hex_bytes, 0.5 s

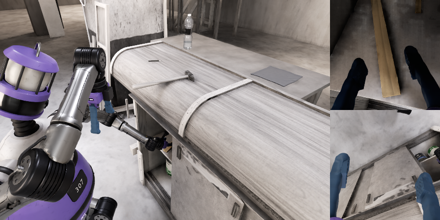R -209 425 573, 0 100 0, 19 0 98, 100. L 24 1015 1105, 50 54 68, 80 0 -60, 58. Camera 1091, 0 56 83, 100 0 0

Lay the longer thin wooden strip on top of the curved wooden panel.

8008008008008008000008307CA8938217A97D16A5
